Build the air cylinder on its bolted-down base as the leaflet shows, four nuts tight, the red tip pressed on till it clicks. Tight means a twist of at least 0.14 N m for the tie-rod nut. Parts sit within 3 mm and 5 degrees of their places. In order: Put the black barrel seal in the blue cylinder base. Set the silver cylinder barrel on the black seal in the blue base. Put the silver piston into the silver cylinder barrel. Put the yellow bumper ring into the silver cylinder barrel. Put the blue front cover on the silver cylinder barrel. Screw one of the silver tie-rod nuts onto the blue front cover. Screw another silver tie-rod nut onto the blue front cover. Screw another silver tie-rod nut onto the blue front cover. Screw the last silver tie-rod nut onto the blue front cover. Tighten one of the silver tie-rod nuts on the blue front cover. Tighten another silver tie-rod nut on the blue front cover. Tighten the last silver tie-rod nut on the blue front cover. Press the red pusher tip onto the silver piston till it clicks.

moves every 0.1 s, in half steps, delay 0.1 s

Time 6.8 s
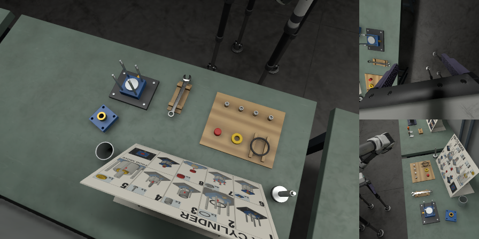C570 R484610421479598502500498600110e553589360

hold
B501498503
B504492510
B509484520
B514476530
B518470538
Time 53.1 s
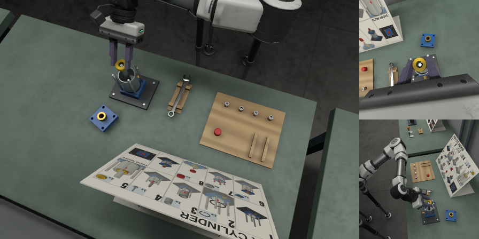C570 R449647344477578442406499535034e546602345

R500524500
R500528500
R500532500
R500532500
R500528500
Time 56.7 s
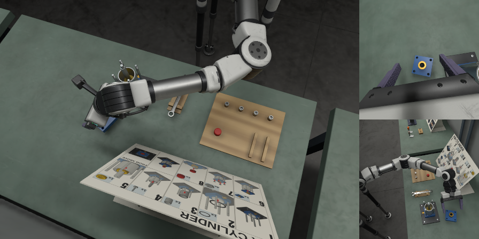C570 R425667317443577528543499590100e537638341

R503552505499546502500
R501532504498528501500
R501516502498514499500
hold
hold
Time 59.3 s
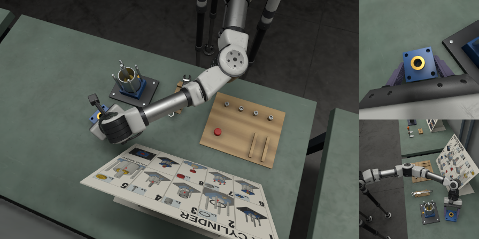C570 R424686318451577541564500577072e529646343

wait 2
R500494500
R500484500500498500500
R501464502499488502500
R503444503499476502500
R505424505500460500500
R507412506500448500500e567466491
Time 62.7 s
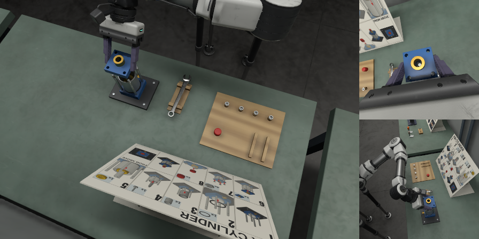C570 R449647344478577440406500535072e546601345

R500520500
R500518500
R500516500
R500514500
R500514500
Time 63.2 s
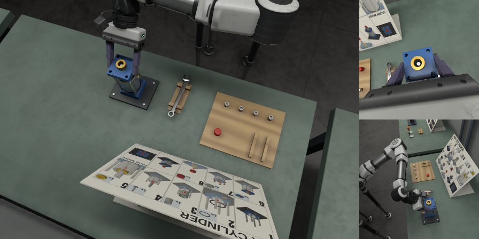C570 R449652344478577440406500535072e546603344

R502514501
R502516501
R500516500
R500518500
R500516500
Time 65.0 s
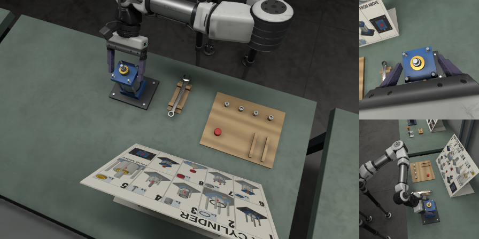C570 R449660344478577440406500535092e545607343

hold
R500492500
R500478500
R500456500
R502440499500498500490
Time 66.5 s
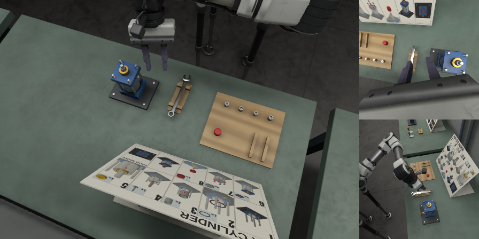C570 R480642338500590457400499498035e567601348

R610522478520468501500e591508539
R607522479520468501500e591500547
R601530479522468504500e584496551
R594540482521468506500
R583558483519468507500
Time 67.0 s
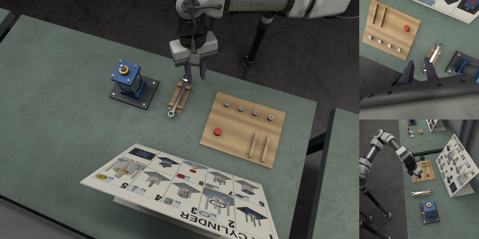C570 R510650331507597478405499467028e594603362

R574572485519470507500
R566584487518470509500
R561588489518470509500
R555582490516472509500
R546570492512476507500
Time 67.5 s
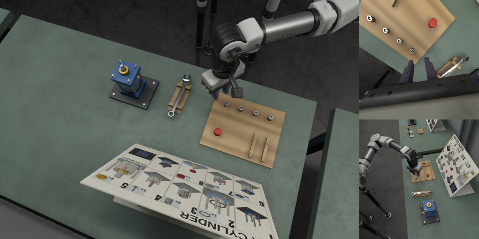C570 R527671328503600495418499443028e607617369

R533550494509482505500
R520530495505488503500
R509514498
hold
hold
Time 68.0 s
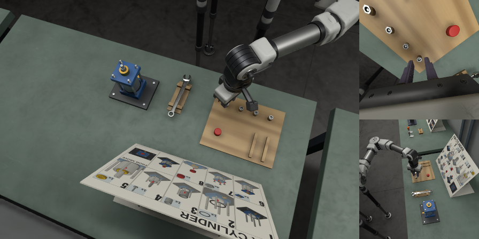C570 R532679327500600500423500436028e611622372

hold
R500504500
R500508500
R498512499502500501500
R498516499
R498518499
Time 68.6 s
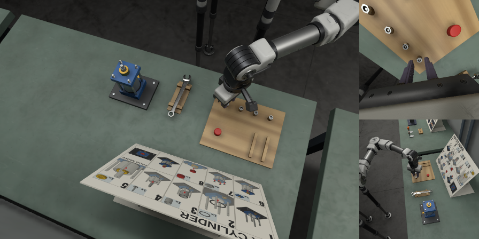C570 R532680327500600500423500436028e610623372

R500516500
R500510500
R500506500
hold
hold
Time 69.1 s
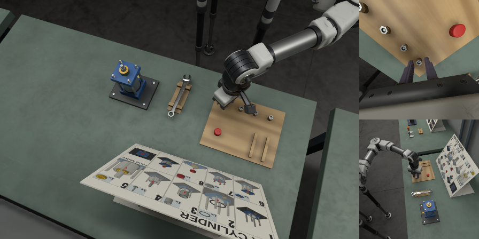C570 R532683327500600501423500436028e610625372

R500500500500500500472
hold
hold
hold
hold
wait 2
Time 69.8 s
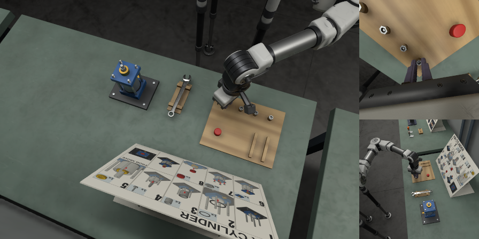C570 R532683327500600501423500436012e610625372

hold
R499496502
R496490501
R483478502500498500500
R464470503500494500500e476492475
R438462508500490500500
R418458511500488500500
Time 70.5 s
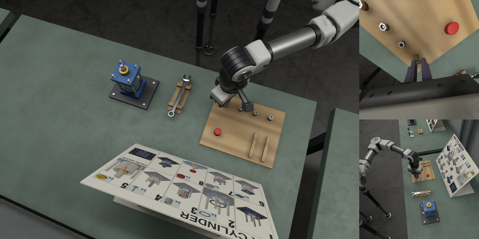C570 R527679328500600501425500434012e606622367

R406454512500486500500
R399456512500484500500
R397456512500482500500
R396456511500482500500
R396454511500482500500
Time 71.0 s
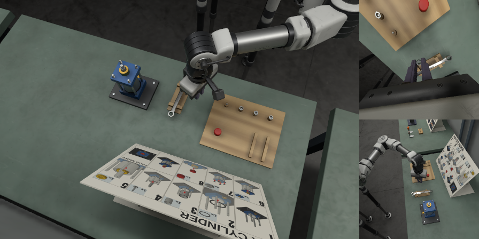C570 R504668331500600501434501425012e591615356

R395454513500484500500e407470463
R397456514499484502500e405474468
R397456514499482502500e405474475
R397456512499482502500e401468482
R399460512500484500500e402474486
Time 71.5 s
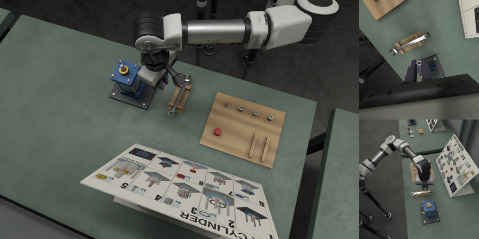C570 R475655334500600501448501415012e561605346

R408472511498486499500
R423484508498488501500
R447496506499490502500
R468502504
R485504502500496500500
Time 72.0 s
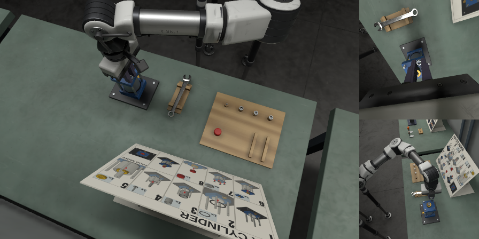C570 R456650336500600500457500410012e545602345

hold
hold
hold
hold
R500502500
R501504498
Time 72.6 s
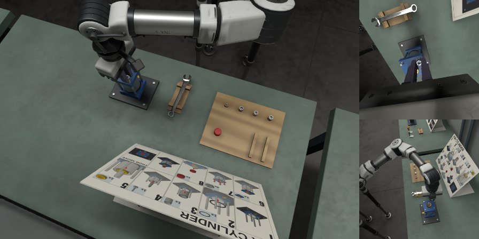C570 R454651337500600500459500409012e543602344

R501508498
R500510500
R500512500
R500512500
R500512500
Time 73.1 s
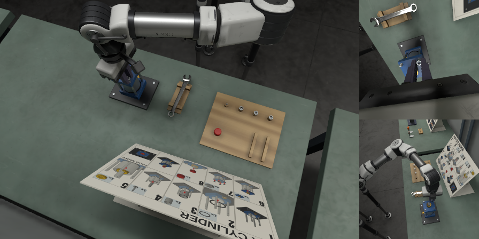C570 R454653337500600500459501409012e544603344

R500510500
R501508498
hold
R501502498
hold
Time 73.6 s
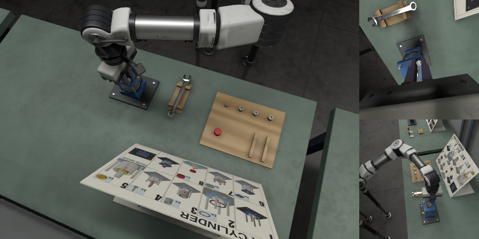C570 R454655337500600500459500409012e544604344

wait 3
R501504498
hold
hold
R501504498500544500500
R501504498500588500500
R501504498500612500500
R501504498500612500500
R501504498500612500500e500528494
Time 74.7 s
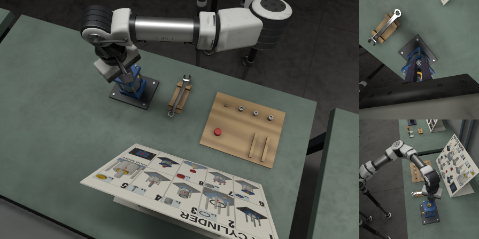C570 R454655337500600500420500439012e543606343

R501504498500614500500
R501502498500614500500
R501502498500612500500
R501502498500612500500
R501502498500612500500e506494502
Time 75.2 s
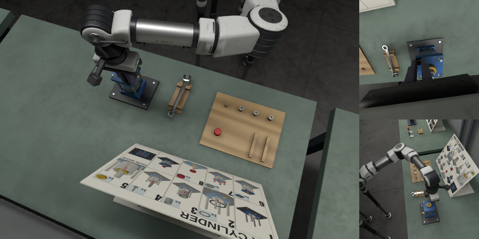C570 R454655337500600500410500543012e543612342

R501502498500612500500
R501502498500612500500
R501502498500612500500
R500502500500612500500e504496501
R498502499500612500500e503486503
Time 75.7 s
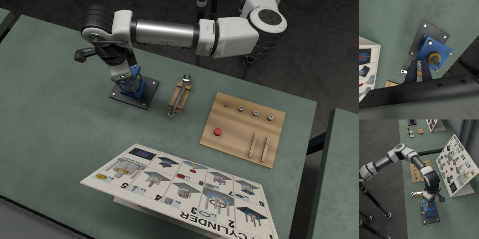C570 R454655337500600500478500598012e543613342

R498502499500612500500
R500502500502612501500
R500500500502612501500
R500500500500612500500e502498501
R498500499500612500500e503486503
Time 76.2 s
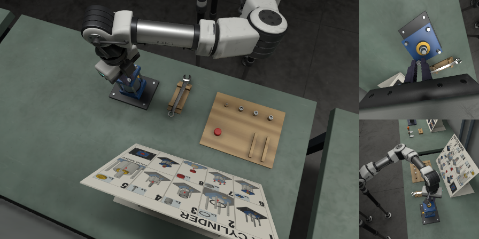C570 R454655337500600501570500571012e543613342

R498500499500612500500
R498500499500612500500
R500500500500612500500
R500500500500610500500e501488502
R498500499500610500500e503484503
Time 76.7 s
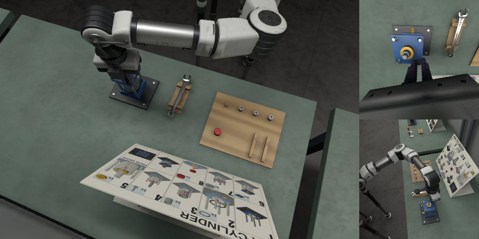C570 R454655337500600501598500480012e543613342

R498500499500612500500
R498500499500612500500
R498500499500604500500
R498498499500568500500
hold
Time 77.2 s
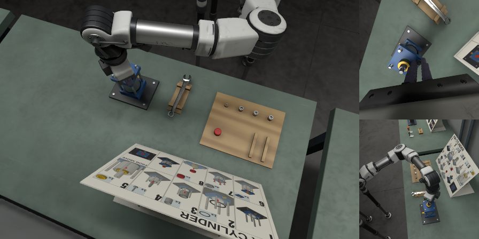C570 R454655337501600501532500405012e542613342

hold
R498498499499500502500
hold
R498498499499500502515
R498498499500500500508
hold
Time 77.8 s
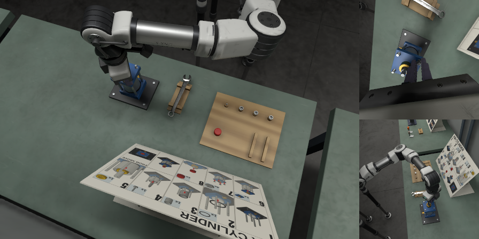C570 R454655337500600501526500403012e542613342

hold
R500500500499492502500
R499500502499454502500
R500500500500414500500
R500500500500392500500
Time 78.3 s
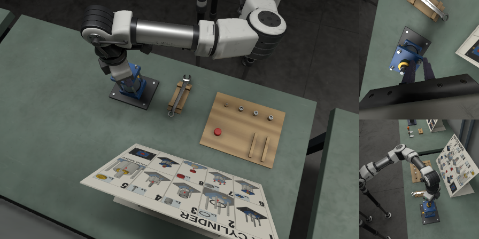C570 R454655337500600500554500416020e542612342

R500500500500386500500
R502500501500386500500
R500500500500388500500
R500500500500388500500
R500500500500386500500
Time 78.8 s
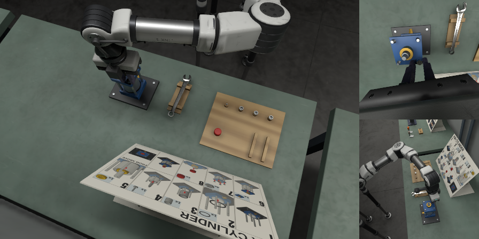C570 R454655337500600500600500500020e543607343

R500500500502386501500
R500500500500388500500
R500500500500388500500
R500500500500388500500
R500500500500386500500
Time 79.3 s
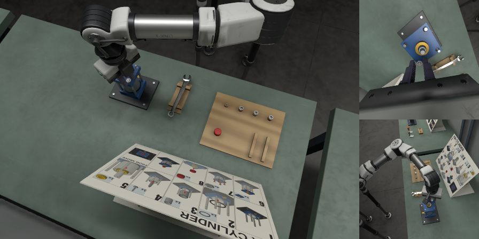C570 R454655337500600500553500585020e544601345

R500500500500386500500
R500500500500388500500e501488504
R500500500500388500500e502500501
R500500500500388500500
R500500500500388500500e501506498
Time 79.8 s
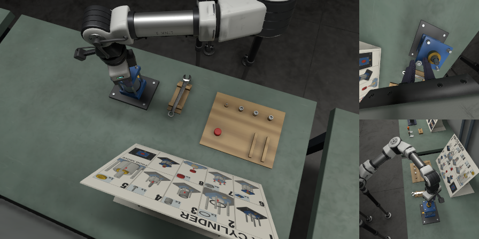C570 R454655337500600501456499590020e544598346

R500500500500388500500e501506498
R500502500500386500500
R500500500498386499500e500500500
R500498500500388500500e499506498
R500500500500388500500e498502499
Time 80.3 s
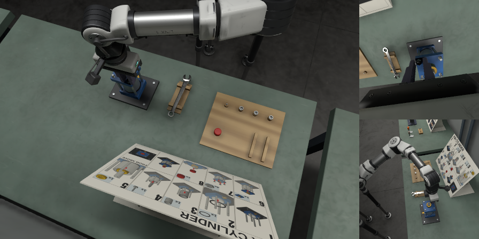C570 R454655337500600500402500521020e544598346

R500500500501386498500e499506498
R499500502500386500500
R500500500500394500500
R501500498500432500500
R500500500500474500480
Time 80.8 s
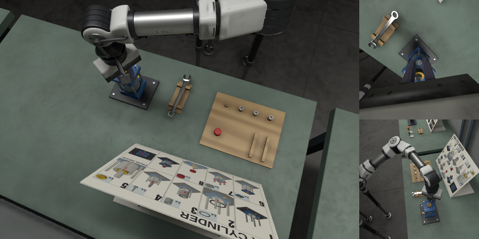C570 R454655337500600500429500430020e544596347

hold
hold
hold
hold
hold
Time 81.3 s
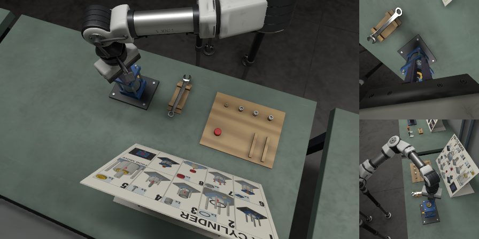C570 R454655337500600500430500429012e544596347

R500500500500506500500
R500500500500544500500
R500500500500586500500
R500500500500608500500
R498500499500612500500e499534489
R498500499500612500500
